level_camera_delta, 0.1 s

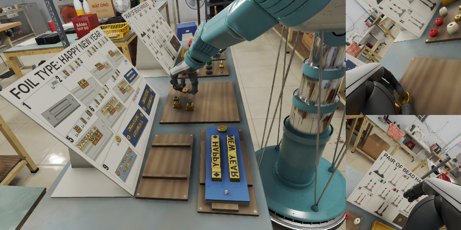R 78 60 954, 0 100 0, -92 0 38, 96, tips 15 -12 123, 21 106 124, 4 106 125. L -4 361 649, -1 100 0, 80 0 -59, 10, tips 18 -29 106, 18 -63 108, 6 -44 65. Base. Camera 379, -7 56 82, 99 13 0

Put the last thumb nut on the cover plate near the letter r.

L502500487500498500497t500499499i500504499m500500500 B500500500
